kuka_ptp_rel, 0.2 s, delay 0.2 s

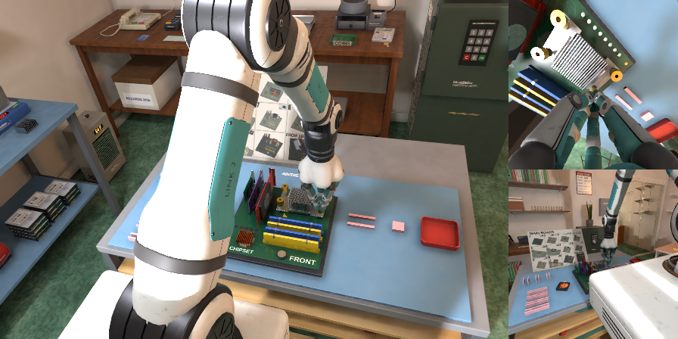R joints 10 33 110 0 37 92, 553 -91 91, 0 -1 -100, -20 -98 1, 2, tips 0 -8 148, 9 -3 151, 6 8 151, -5 7 151, -9 -3 151. Torso joints 751. Base. Camera -115 -197 792, 70 28 -65, 29 -95 -10

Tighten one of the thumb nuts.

PTP_REL {A1 0.08, A2 0.78, A3 -0.07, A4 -0.02, A5 -0.67, A6 -0.05}
GRIP(47.4)
SET_index({index_x -1.6, index_y 1.0, index_z -2.1})
SET_middle({middle_x -0.9, middle_y -1.5, middle_z -2.0})
SET_ring({ring_x 0.9, ring_y -1.3, ring_z -1.3})
SET_little({little_x 1.0, little_y -0.5, little_z -1.5})
